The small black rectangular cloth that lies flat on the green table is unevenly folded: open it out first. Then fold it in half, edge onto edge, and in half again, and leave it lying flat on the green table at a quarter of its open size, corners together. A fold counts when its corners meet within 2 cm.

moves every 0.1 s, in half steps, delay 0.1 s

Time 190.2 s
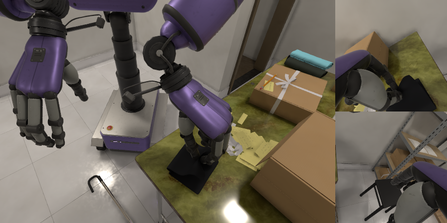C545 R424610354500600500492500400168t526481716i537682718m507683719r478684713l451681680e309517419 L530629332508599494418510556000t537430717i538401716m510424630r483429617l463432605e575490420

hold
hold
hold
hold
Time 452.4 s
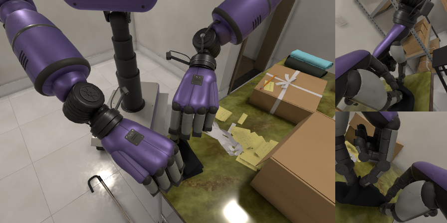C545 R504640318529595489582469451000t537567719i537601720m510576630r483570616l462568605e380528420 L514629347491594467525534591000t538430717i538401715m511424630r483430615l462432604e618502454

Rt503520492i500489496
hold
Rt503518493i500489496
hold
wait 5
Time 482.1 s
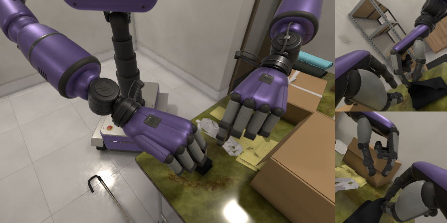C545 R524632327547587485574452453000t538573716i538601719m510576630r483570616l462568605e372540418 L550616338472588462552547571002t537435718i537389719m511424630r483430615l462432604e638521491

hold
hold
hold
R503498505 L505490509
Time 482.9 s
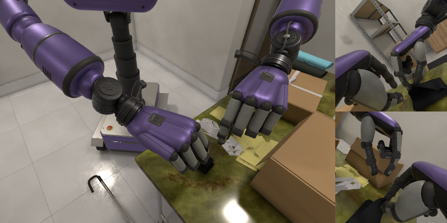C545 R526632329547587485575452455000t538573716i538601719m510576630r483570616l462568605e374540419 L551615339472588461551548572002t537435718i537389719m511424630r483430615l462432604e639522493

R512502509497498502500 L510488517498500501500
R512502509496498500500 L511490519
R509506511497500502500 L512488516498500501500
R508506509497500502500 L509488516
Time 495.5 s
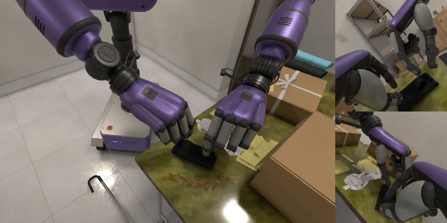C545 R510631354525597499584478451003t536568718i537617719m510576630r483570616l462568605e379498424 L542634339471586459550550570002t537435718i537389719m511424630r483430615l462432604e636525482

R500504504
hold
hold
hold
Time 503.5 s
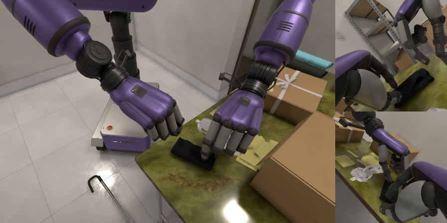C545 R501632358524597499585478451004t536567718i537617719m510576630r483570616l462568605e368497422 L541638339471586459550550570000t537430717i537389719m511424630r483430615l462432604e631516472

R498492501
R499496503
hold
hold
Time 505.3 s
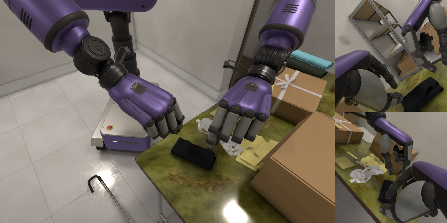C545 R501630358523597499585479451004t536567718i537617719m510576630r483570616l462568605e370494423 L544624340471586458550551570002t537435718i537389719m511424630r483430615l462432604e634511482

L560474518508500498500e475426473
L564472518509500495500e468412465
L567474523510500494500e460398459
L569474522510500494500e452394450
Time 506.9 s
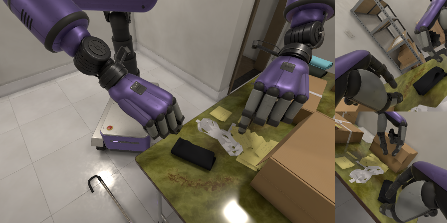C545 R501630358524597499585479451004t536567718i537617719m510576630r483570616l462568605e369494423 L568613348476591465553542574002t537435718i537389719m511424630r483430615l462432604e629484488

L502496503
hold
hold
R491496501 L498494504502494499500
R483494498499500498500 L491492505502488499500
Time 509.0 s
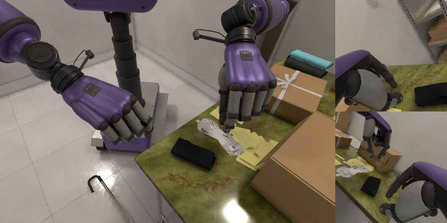C545 R476622346537593494580465451004t536567718i537617719m510576630r483570616l462568605e328507417 L551610350499595470496530595002t537435718i537389719m511424630r483430615l462432604e634570497

R455488466499500491500e483522498 L456508505511468498500
R453488463499500491500e487522498 L455508503511468498500
R453494467500502493500e492522498 L456514505512468500500
R460492468499502494500e493526500 L460512503512466500500
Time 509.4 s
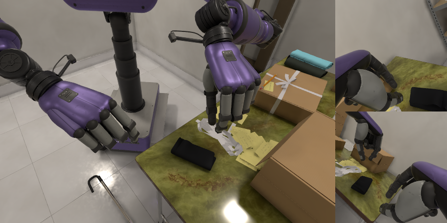C545 R466619338543590492577459451004t536567718i537617719m510576630r483570616l462568605e319511418 L543612352505597476471524593002t537435718i537389719m511424630r483430615l462432604e618590478

R461494469499502494500 L461514504512466500500
R466494474499502494500 L462514502512468500500
R471496478499502494500 L464516502512472500500e421516417
R478494483 L464512502510478501500e462468423
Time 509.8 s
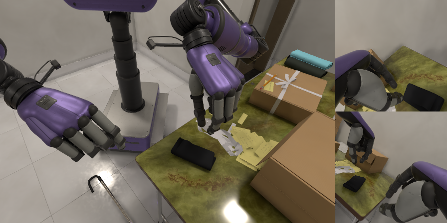C545 R458617331548587491574454451004t536567718i537617719m510576630r483570616l462568605e312515419 L535615352507598484447518583002t537435718i537389719m511424630r483430615l462432604e600601462

R486496492 L473506502504486500500e507420433
R491496496 L489504502504490500500e529398446
R492500498 L495508503506490503500e523410456
R492498495499500498500 L492508502507490508500e513422462
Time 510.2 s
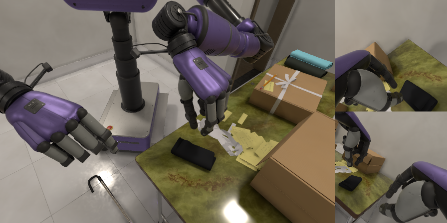C545 R455617327549587491573453451004t536567718i537617719m510576630r483570616l462568605e311515419 L530618353511599487435517575002t537435718i537389719m511424630r483430615l462432604e599588449

R489500497 L488508503507488508500e506424459
R490498499 L488508503506488506500e500422456
R490498499 L488508503506486506500e491424454
R492498498499502498500 L486512504506482506500e483428452
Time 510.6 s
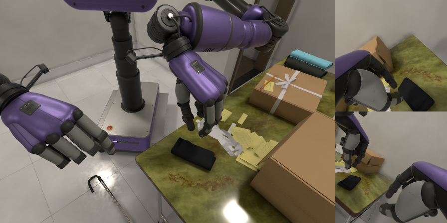C545 R453616326550586490573452451004t536567718i537617719m510576630r483570616l462568605e309516419 L528620353509599490428513568002t537435718i537389719m511424630r483430615l462432604e602571441

R493500500 L485512502506480506500e474434452
R492502502 L483510503508482505500e472444456
R495498503 L488508503508484505500e469454460
R495500503499500498500 L489510504508484505500e470464464
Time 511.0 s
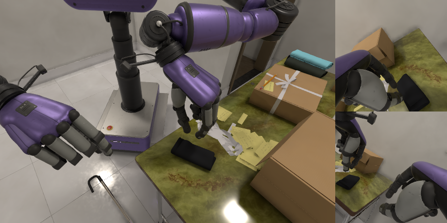C545 R451616325551586490572451451004t536567718i537617719m510576630r483570616l462568605e307517420 L525623354507599493418510556002t537435718i537389719m511424630r483430615l462432604e599556433

R495500503 L488510503505486504500e470472469
R495502503 L489508502504486502500e468476470
R497500502 L495506503504490502500e475486477
R499500503 L497500502503496501500
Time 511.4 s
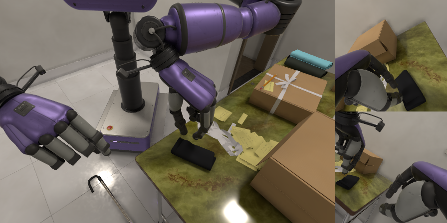C545 R450617325551585489572450451004t536567718i537617719m510576630r483570616l462568605e306518420 L522626354505600496412506546002t537435718i537389719m511424630r483430615l462432604e595549428

hold
hold
hold
hold
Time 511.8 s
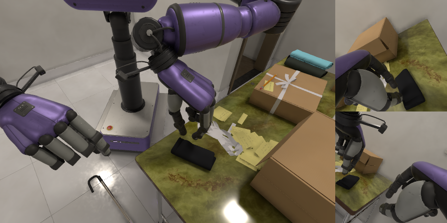C545 R450617325551585489572450451004t536567718i537617719m510576630r483570616l462568605e306518420 L522626354505600498411506545002t537435718i537389719m511424630r483430615l462432604e594548427

hold
R500498504 L498500501
hold
L500500500
hold
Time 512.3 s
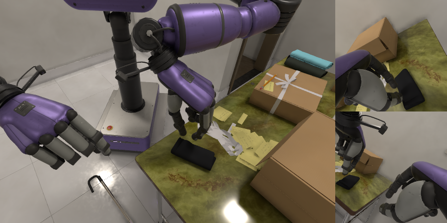C545 R450617325551585489572451451004t536567718i537617719m510576630r483570616l462568605e306518420 L522626354505600498411505545002t537435718i537389719m511424630r483430615l462432604e594548427

hold
Lt500498500i500505500
Li501505500
Li501505500
Li501505500
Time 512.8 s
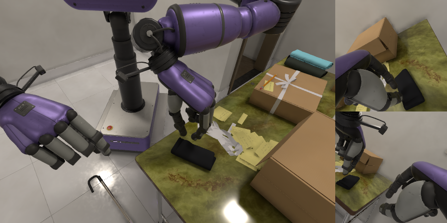C545 R450617325551585489572451451004t536567718i537617719m510576630r483570616l462568605e306518420 L522627354505600498411505545000t537433718i537393719m511424630r483430615l462432604e594548427

Li500505500
Li500505500
Li499505500
Li499506499
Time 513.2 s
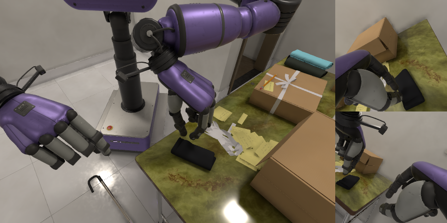C545 R450617325551585489572451451004t536567718i537617719m510576630r483570616l462568605e306518420 L522627354505600498411505545000t537433718i538399719m511424630r483430615l462432604e594548427

Li499508498
R499498503 Li500507498
Li500504499
hold
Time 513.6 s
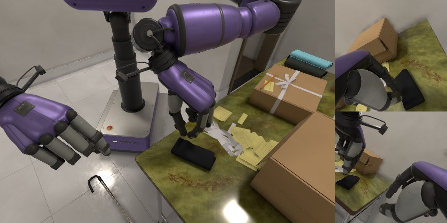C545 R450617325551585489572451451004t536567718i537617719m510576630r483570616l462568605e306518420 L522627354505600498411505545000t537433718i537407718m511424630r483430615l462432604e594548427

L499498503
L498504504e487500489
L498512504e486494488
L496520505e483496487
L496524505e484498489
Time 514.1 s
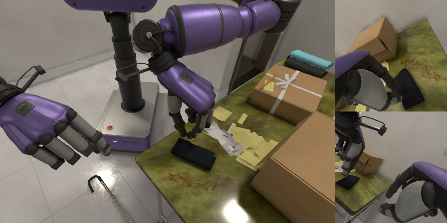C545 R450616325551585489572451451004t536567718i537617719m510576630r483570616l462568605e306518420 L521628354505600498411506545000t537433718i537408718m511424630r483430615l462432604e594547426

L496526505e483498487
L498524504e483496487
L498518504e483496487
L499512503e487494489
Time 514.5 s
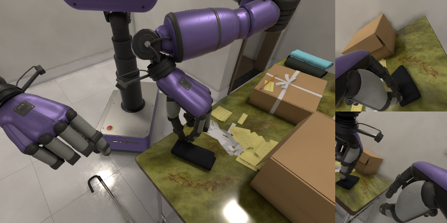C545 R450617325551585489572451451004t536567718i537617719m510576630r483570616l462568605e306518420 L521634355505600498411506545000t537433718i537408718m511424630r483430615l462432604e593545425

L498512504e486492488
L498512501e483492487
L499512503e483492487
L499510503e483492487
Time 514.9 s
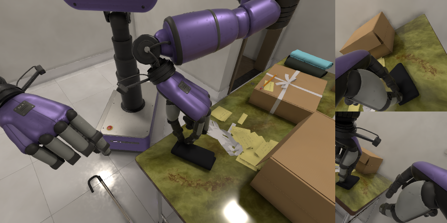C545 R450617325551585489572451451004t536567718i537617719m510576630r483570616l462568605e306518420 L520637355505600498411506545000t537433718i537408718m511424630r483430615l462432604e592543424

L499508503
L499506503
L499506503
hold
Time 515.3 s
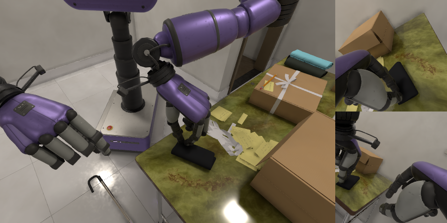C545 R450616325551585489572451451004t536567718i537617719m510576630r483570616l462568605e306518420 L520639354505600497411505545000t537433718i537408718m511424630r483430615l462432604e592541424

hold
Li498495500
hold
L500504504i499495500
Li500495500
Li500495500
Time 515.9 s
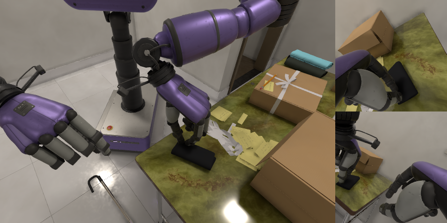C545 R450616325551585489572451451004t536567718i537617719m510576630r483570616l462568605e306518420 L520639355505600497411505545000t537432718i535404717m511424630r483430615l462432604e592541424

Li500495500
Li500495500
Li500495500
Li500495500
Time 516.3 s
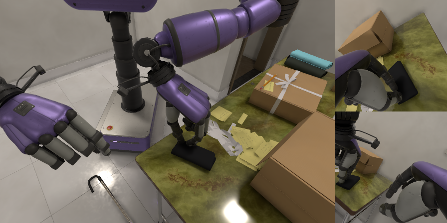C545 R450616325551585489572451451004t536567718i537617719m510576630r483570616l462568605e306518420 L520639355505600497411505545000t537432718i535399717m511424630r483430615l462432604e592541424

Li501494500
Li501493501
Li501492501
Li500491501
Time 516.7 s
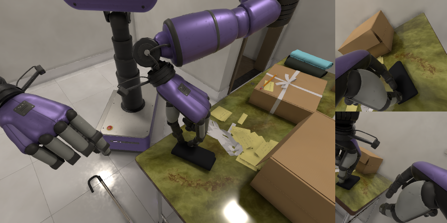C545 R450616325551585489572451451004t536567718i537617719m510576630r483570616l462568605e306518420 L520639355505600497411505545000t537432718i536392717m511424630r483430615l462432604e592541424

Li500491501
Li501505500
Li501505500
Li501505500
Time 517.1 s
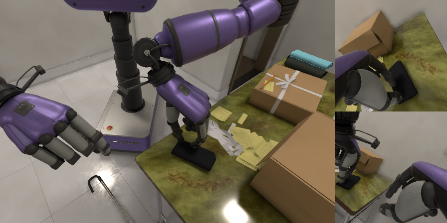C545 R450616325551585489572451451004t536567718i537617719m510576630r483570616l462568605e306518420 L520639355505600497411505545002t537432718i536383718m511424630r483430615l462432604e592541424

Li500505500
hold
Li500505500
Li500505500
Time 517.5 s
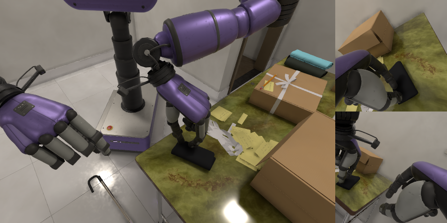C545 R450616325551585489572451451004t536567718i537617719m510576630r483570616l462568605e306518420 L520639355505600497411505545000t537432718i537392718m511424630r483430615l462432604e592541424

Li499505500
hold
Li500501501
hold
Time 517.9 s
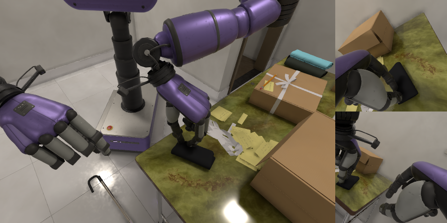C545 R450616325551585489572451451004t536567718i537617719m510576630r483570616l462568605e306518420 L520639355505600497411505545000t537432718i536397719m511424630r483430615l462432604e592541424

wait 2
L501500502
L501496502
L499492503
L499488503
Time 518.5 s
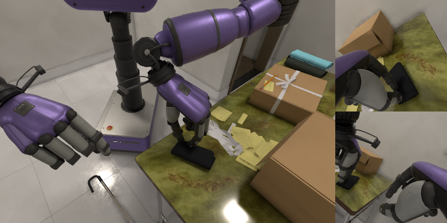C545 R450616325551585489572451451004t536567718i537617719m510576630r483570616l462568605e306518420 L520639354505600498411505545000t537433718i537396720m511424630r483430615l462432604e592541424

L499484503
L501484502
L500484500e487490489
L500482500e486476488
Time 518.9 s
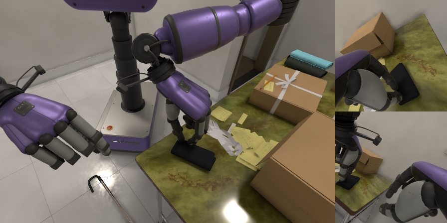C545 R450616325551585489572451451004t536567718i537617719m510576630r483570616l462568605e306518420 L520636355505600498411505545000t537433718i537396720m511424630r483430615l462432604e592540424

L501466502500502500500e489464490
L504452502500504500500e494462494
L505462501500504500500
L503486501
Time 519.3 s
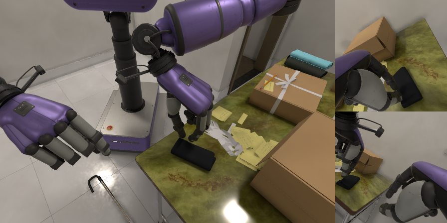C545 R450616325551585489572451451004t536567718i537617719m510576630r483570616l462568605e306518420 L521628354505600496412506546000t537433718i537396720m511424630r483430615l462432604e593532424

hold
hold
hold
R500496504 L513476502499508498500
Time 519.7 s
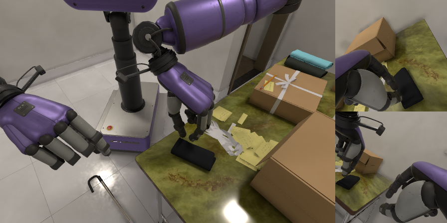C545 R450617325551585489572451451004t536567718i537617719m510576630r483570616l462568605e306518420 L521628354505600497412505547000t537433718i537396720m511424630r483430615l462432604e593531425

L523460500496518498500
L525462499496526498500
L520478502495532496500
L522486501492534495500e535492533
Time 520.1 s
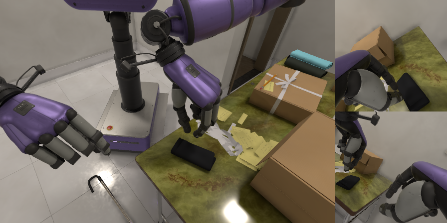C545 R450616326551585489572451451004t536567718i537617719m510576630r483570616l462568605e306518420 L525622353506600495420508560000t537433718i537397720m511424630r483430615l462432604e599528429

L526486501491534496500e539492539
L529482502491534496500
L529480502491534496500
L531484501494532497500
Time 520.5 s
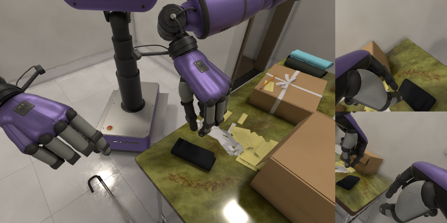C545 R450616325551585489572451451004t536567718i537617719m510576630r483570616l462568605e306518420 L531619352509599487439515578000t537433718i537397720m511424630r483430615l462432604e610525440

L531486498494532497500
L532486500492534498500
L535486500490534499500
L534490503489534502500
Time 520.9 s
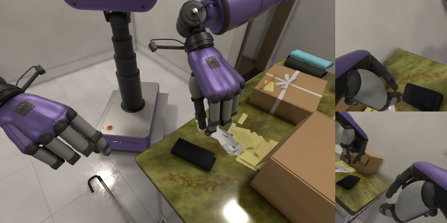C545 R450616325551585489572451451004t536567718i537617719m510576630r483570616l462568605e306518420 L537616351509598482462521590000t537433718i537397720m511424630r483430615l462432604e622525455

L533494501490534503500
L533498501489534504500
L533498501490534506500
L536498502490534506500
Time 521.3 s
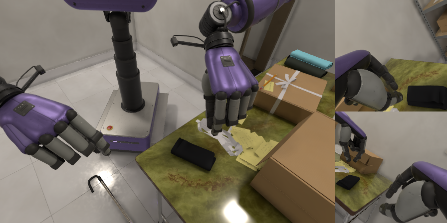C545 R450616325551585489572451451004t536567718i537617719m510576630r483570616l462568605e306518420 L543615350504597475487525596000t537433718i537397720m511424630r483430615l462432604e633528475

L539496500488534507500
L539498500488534507500
L539498500488532507500
L541498499490532506500
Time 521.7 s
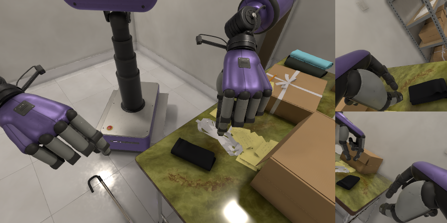C545 R450616325551585489572451451004t536567718i537617719m510576630r483570616l462568605e306518420 L550615349495595470513530594000t537433718i537397720m511424630r483430615l462432604e639531494

L539498500490532506500
L532496500491526505500
L527496498493518504500
L522498498495514503500
